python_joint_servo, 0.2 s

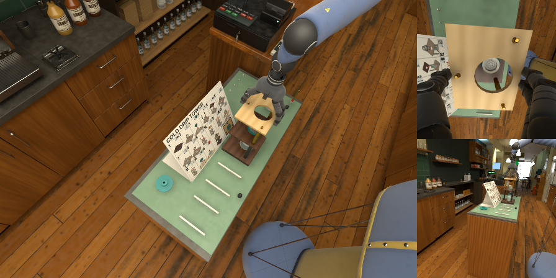R joints 117 42 -127 120 -66 8 -16, 657 -250 1178, -1 -1 -100, -100 0 1, 143, tips 0 -84 177, 15 82 179, -15 81 179. Torso joints 927. Base. Camera 583 354 1910, 21 -43 -88, -83 -56 8
arm.servo_j([2.044, 0.731, -2.216, 2.096, -1.146, 0.147, -0.285])
arm.gripper.move(0.143)
arm.move_thumb(0.000, -0.084, 0.177)
arm.move_index(0.015, 0.082, 0.179)
arm.move_middle(-0.015, 0.081, 0.179)
torso.move(0.927)
base.move(0.000, 0.000, 0.000)

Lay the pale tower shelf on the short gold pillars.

arm.servo_j([2.044, 0.732, -2.216, 2.098, -1.144, 0.141, -0.283])
arm.gripper.move(0.144)
arm.move_thumb(0.000, -0.085, 0.177)
arm.move_index(0.015, 0.083, 0.179)
arm.move_middle(-0.015, 0.083, 0.179)
